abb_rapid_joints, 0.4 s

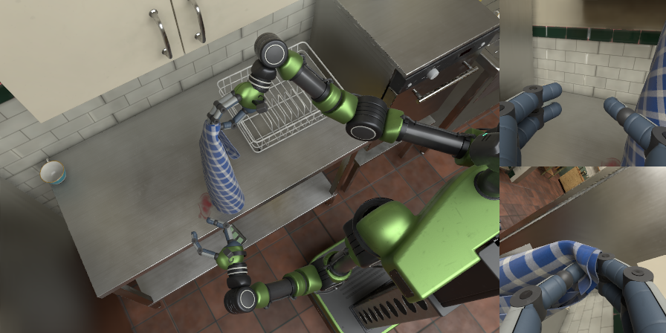R joints -42 86 45 45 -111 -20, 523 423 1443, -13 97 -20, 34 23 91, 0, tips 0 -6 146, 12 5 147, -12 6 148. L joints 80 4 121 101 -99 32, 382 575 1159, 96 27 9, 28 -96 0, 44, tips 0 31 145, 12 -30 147, -12 -30 146. Torso joints 608. Camera 12 596 2360, 36 -19 -91, -51 -86 -3
T_ROB_R: MoveAbsJ [-41.7,85.5,45.1,44.9,-111.0,-19.9], vmax, fine, tool0;
T_ROB_R: g_MoveTo 0.0;
T_ROB_R: Set_thumb [0.0,-5.5,145.9];
T_ROB_R: Set_index [11.5,5.4,146.6];
T_ROB_R: Set_middle [-11.5,5.7,147.7];
T_ROB_L: MoveAbsJ [79.5,3.5,121.1,100.9,-99.0,32.4], vmax, fine, tool0;
T_ROB_L: g_MoveTo 44.2;
T_ROB_L: Set_thumb [0.0,31.3,145.2];
T_ROB_L: Set_index [11.5,-30.1,146.6];
T_ROB_L: Set_middle [-11.5,-29.8,146.4];
Set_torso [607.8];

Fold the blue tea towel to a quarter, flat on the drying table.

T_ROB_R: MoveAbsJ [-45.9,92.2,37.1,26.8,-114.5,-27.4], vmax, fine, tool0;
T_ROB_R: Set_thumb [0.0,17.8,132.9];
T_ROB_R: Set_index [11.5,-11.6,138.6];
T_ROB_R: Set_middle [-11.5,-14.1,137.7];
T_ROB_L: Set_thumb [0.0,31.4,145.1];
T_ROB_L: Set_index [11.5,-30.2,146.5];
T_ROB_L: Set_middle [-11.5,-29.9,146.4];
